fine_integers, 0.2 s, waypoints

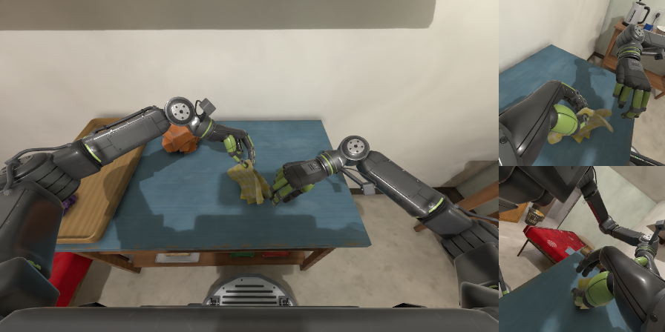R 343 -87 873, -18 50 -85, -29 80 53, 29, tips 15 25 124, 24 69 126, 6 69 125, -10 41 66, -22 40 59. L 436 8 916, -55 -41 -72, -70 70 14, 1, tips 15 -42 122, 23 -57 125, 7 -58 125, -10 -43 56, -22 -42 51. Base. Head 0 51. Camera 98 0 1330, 62 0 -78, 0 -100 0
34329,-8670,87260,5029,-28881,-8280,2946,1504,2471,12432,2369,6910,12552,631,6925,12539,-1001,4068,6568,-2175,3956,5909,43581,768,91622,9776,-21812,2046,62,1535,-4185,12244,2350,-5735,12453,676,-5759,12502,-1013,-4317,5590,-2204,-4215,5094,0,0,0,17,8986

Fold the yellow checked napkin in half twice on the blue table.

34327,-8646,87258,5029,-28883,-8272,2935,1528,2523,12437,2365,6863,12549,629,6933,12536,-1001,4068,6580,-2182,3966,5841,41905,2408,93118,9516,-22052,2558,0,1716,-5580,11649,2185,-4981,12156,547,-4988,12106,-1024,-4339,5570,-2166,-4220,5104,8,1,1,17,8968
